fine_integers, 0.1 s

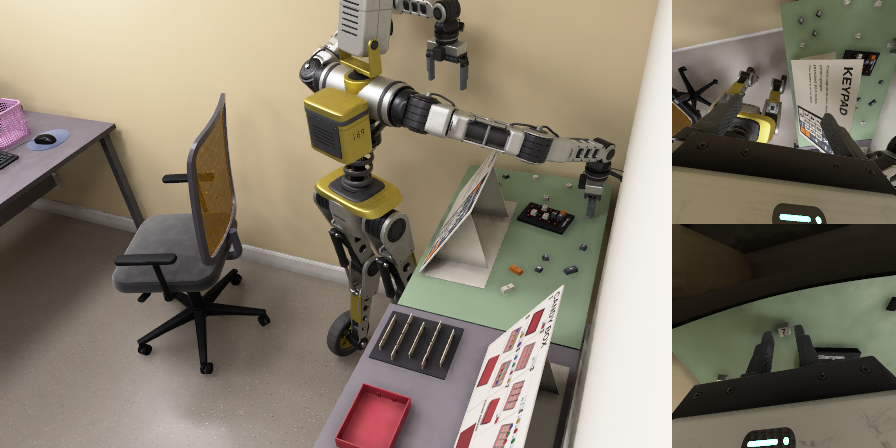R 440 -540 32, 0 0 -100, -92 -40 0, 30. L 260 -131 422, 0 0 -100, 0 -100 0, 110. Base. Camera -1010 -1199 1197, 47 64 -61, 74 -66 -12
44036,-54047,3235,26259,-17227,-37,3000,25990,-13061,42196,31415,27,-7,11000,0,0,0

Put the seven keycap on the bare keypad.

43986,-53971,2145,26257,-17236,-22,3000,25956,-13074,42195,31415,27,-6,11000,-21,-1,0
